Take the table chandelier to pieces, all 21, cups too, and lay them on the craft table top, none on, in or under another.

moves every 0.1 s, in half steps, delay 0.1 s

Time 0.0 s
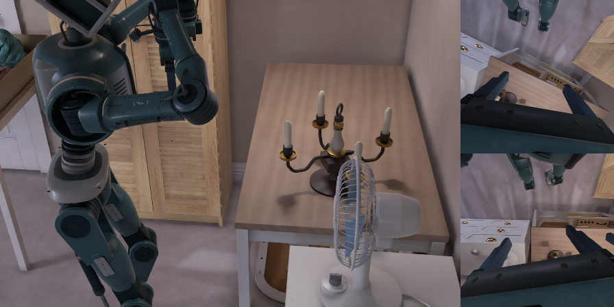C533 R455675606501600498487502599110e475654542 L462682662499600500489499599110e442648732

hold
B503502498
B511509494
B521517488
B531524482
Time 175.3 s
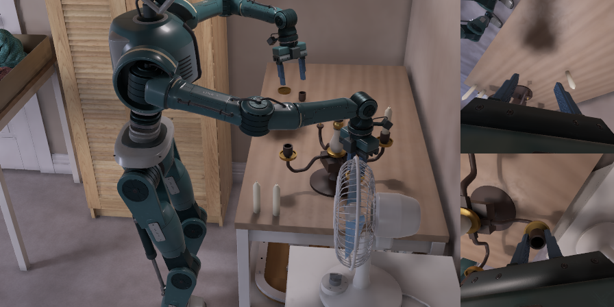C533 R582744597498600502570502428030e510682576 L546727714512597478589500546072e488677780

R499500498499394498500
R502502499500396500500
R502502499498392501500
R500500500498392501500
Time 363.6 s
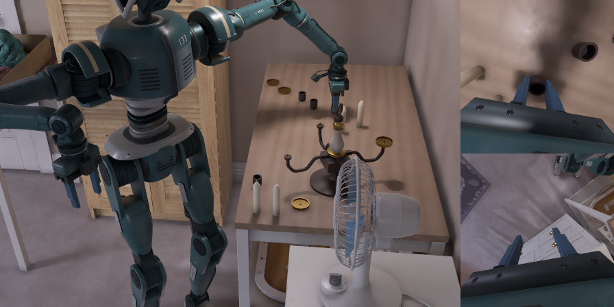C533 R404718539506600493557502582060e330668568 L590773745500600500505500600029e535667742

hold
L499504498
L499510498
L500514500
L502514501
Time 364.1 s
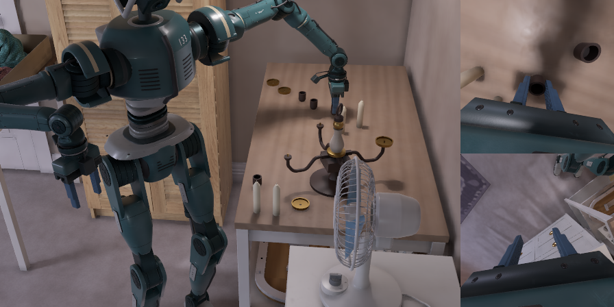C533 R404718539506600493557502582060e330668568 L590775744500600500505500600029e536668741

L502512499
L502508499
L501504502
hold
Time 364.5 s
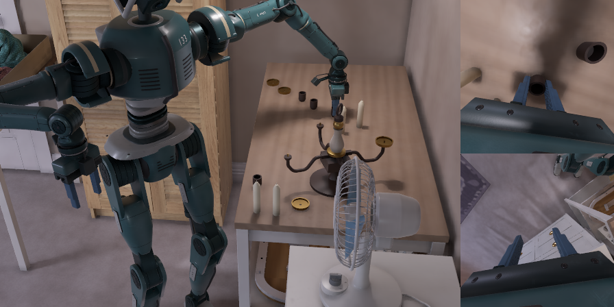C533 R404718539506600493557502582060e330668568 L591776744500600500505500600029e537669739

hold
L500504500501500502540
L500504500501500502540
L500502500500502500540
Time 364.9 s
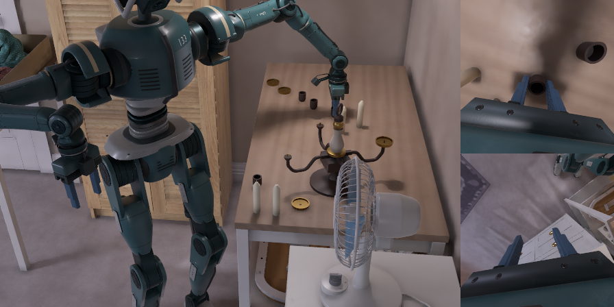C533 R404718539506600493557502582060e330668568 L591777744499600500505500600043e538669739

L498500501502502499533
hold
hold
hold
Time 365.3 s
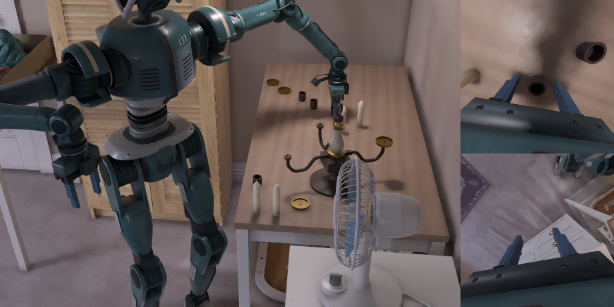C533 R404718539506600493557502582060e330668568 L590777744499600501506499600074e538669739

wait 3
L500492500
L500480500
L498468501498498501500
L498458499
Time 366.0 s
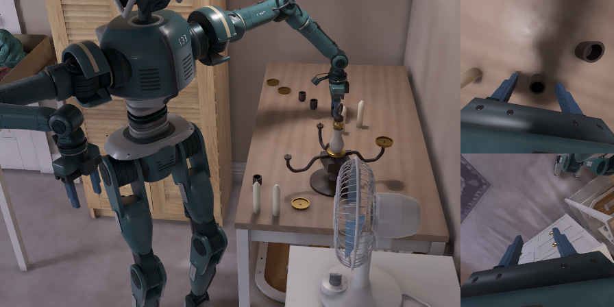C533 R404718539506600493557502582060e330668568 L590774744499600501506499600076e536667741

L500448500500500500500e468484527
L500438500e466482528
L499426498e463472525
L499416498
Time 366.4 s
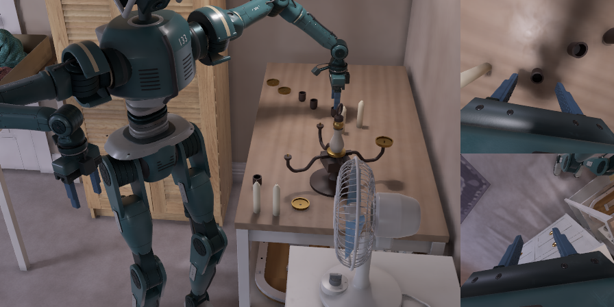C533 R404718539506600493557503582060e330668568 L590762744499600501506499600076e528662747

L499408498
L502408493
L509428471500504500500
L515452442500508500500
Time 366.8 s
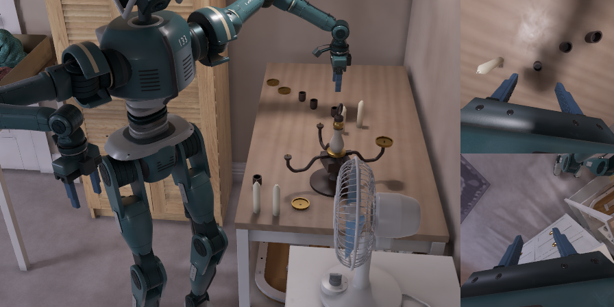C533 R404718539506600493557502582060e330668567 L591743743500600501506499600076e523656750

L520476420500510500500
L523488409498512501500
L525494402498514501500
L524494404501512502500
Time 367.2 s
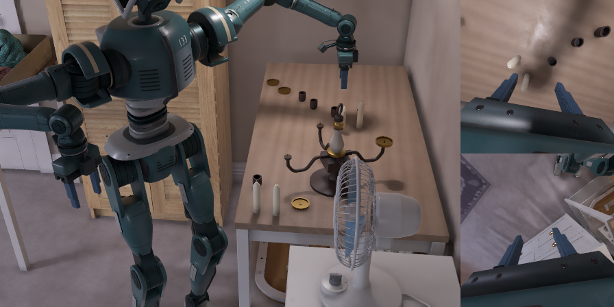C533 R404718539506600493557502582060e330668567 L595738726500600501514499599076e528657746

L521496403500512500500
L521496403500514500500
L521496403500514500500
L521496403500512500500
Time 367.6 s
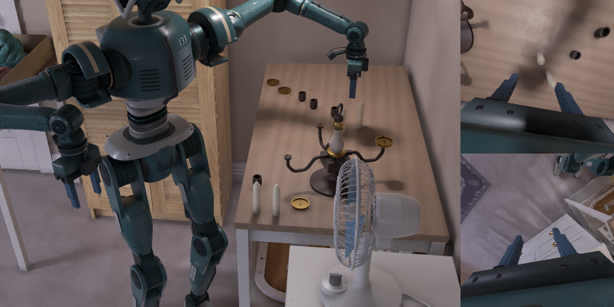C533 R404718539506600493557502582060e330668567 L600737705499600501524499597076e537663739

L521498401500510500500
L522500399500510500500
L522502399
L521504403
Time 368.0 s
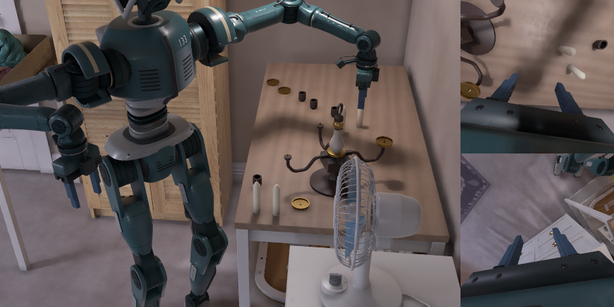C533 R404718539506600493557502582060e330668567 L603736686499600501530499595076e544669731

L521504403e538528434
L520504405
L522504407
L519506412
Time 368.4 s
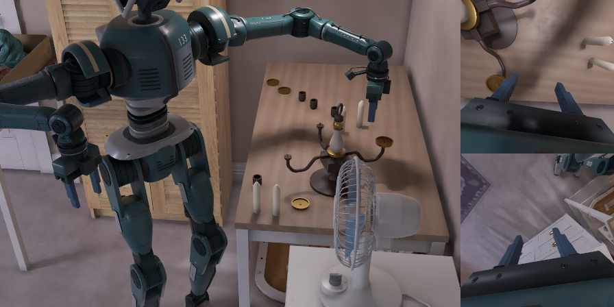C533 R404718539506600493557503582060e330668568 L608737663499600501531499595076e554677712

L519504418
L513506428
L509512444
L508522462
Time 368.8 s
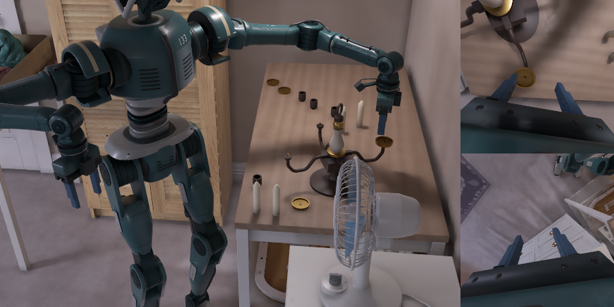C533 R404718539506600493557503582060e330668568 L612738647499600501531499595076e558681698

L507530479
L504534491
L501532498
L500528500
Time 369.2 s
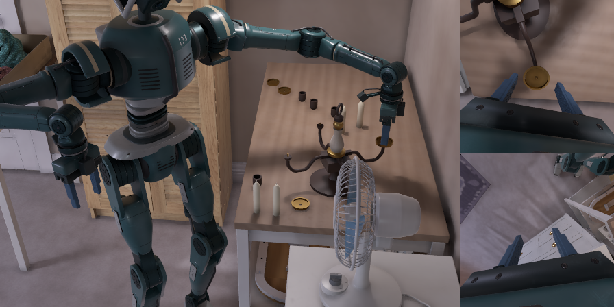C533 R404718539506600493557502582060e330668568 L613745643499600501531499595076e558684694

L500522500
L500516500
L500508500
hold
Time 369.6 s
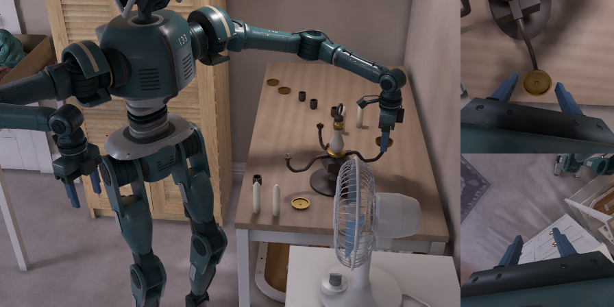C533 R404718539506600493557502582060e330668568 L613749643500600501531499595076e558685693

hold
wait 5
L500500500498500501497
hold
L500500500500500500497
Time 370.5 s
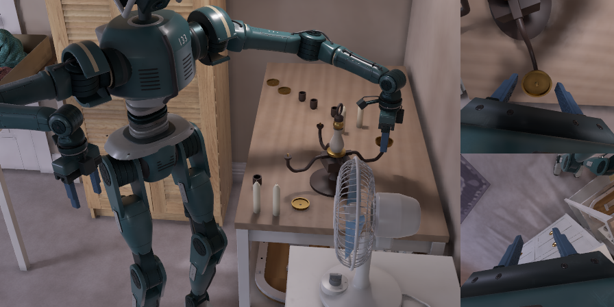C533 R404718539506600493557502582060e330668568 L613749643499600500531500595073e558685694

L500500500500500500497
L500500500500500500497
L500500500500500500497
L500500500500500500497
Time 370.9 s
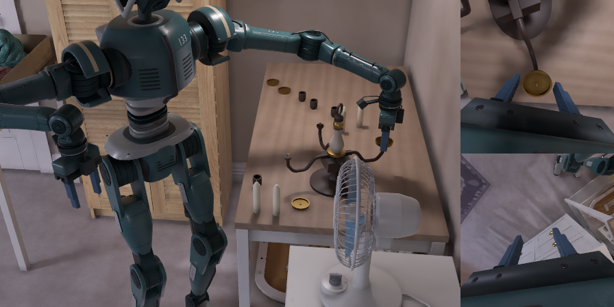C533 R404718539506600493557502582060e330668568 L613749643499600500531500595067e558685693

L500500500500500500497
L500500500500500500497
L500500500500500500497
L500500500500500500497
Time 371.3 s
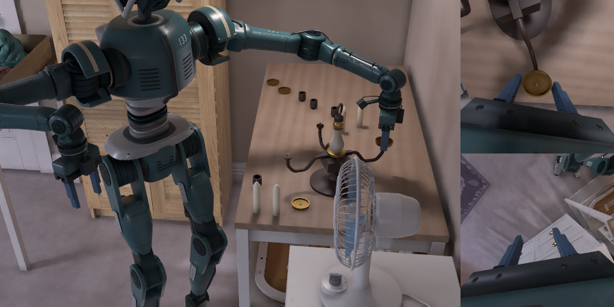C533 R404718539506600493557502582060e330668568 L613749643499600500531500595062e558685693

L500500500500500500497
L500500500500500500497
L500500500500500500497
L500500500500500500497
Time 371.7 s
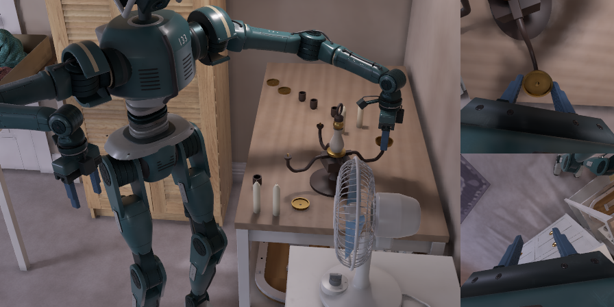C533 R404718539506600493557502582060e330668568 L613749643499600500531500595055e558685693

L500500500500500500497
hold
L500500500500500500497
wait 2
L500488500
L500476500
L500472500
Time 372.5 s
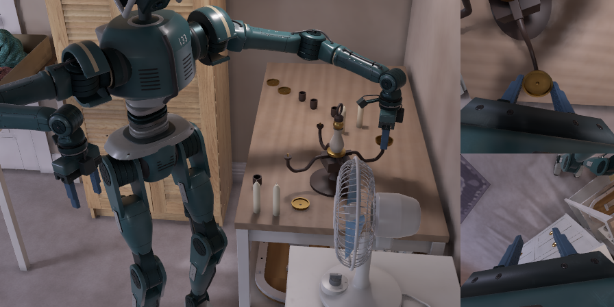C533 R404718539506600493557502582060e330668568 L613747643499600501531500595054e558684694

L500476500
L500486500
hold
hold
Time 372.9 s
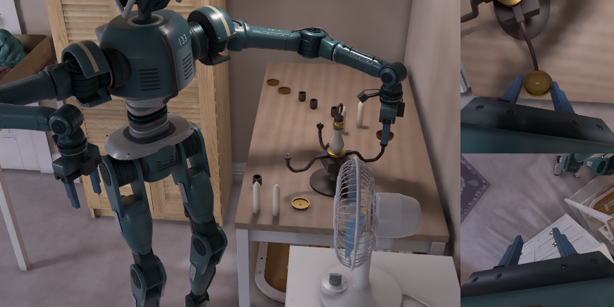C533 R404718539506600493557502582060e330668568 L613743643499600501531500595054e558683694

hold
L501500510
L501502525
L503504543e497488534
L503504557
L503502572
